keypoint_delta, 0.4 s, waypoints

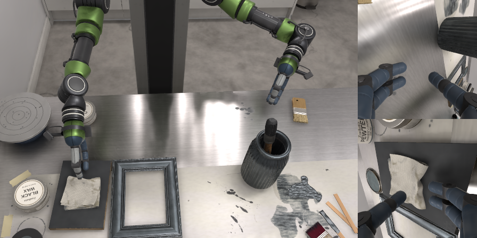R -253 871 446, 8 81 -58, -12 58 80, 32, tips 0 -25 145, 12 24 146, -12 24 146. L 345 833 702, -33 72 -61, -34 -69 -63, 32, tips 0 25 146, 12 -24 147, -12 -24 147. Camera 929, 3 81 59, 100 -4 0

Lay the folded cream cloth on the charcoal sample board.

R493450546t500500500i500500500m500500500 L500500500498497498501503504t500500500i500499500m500500500
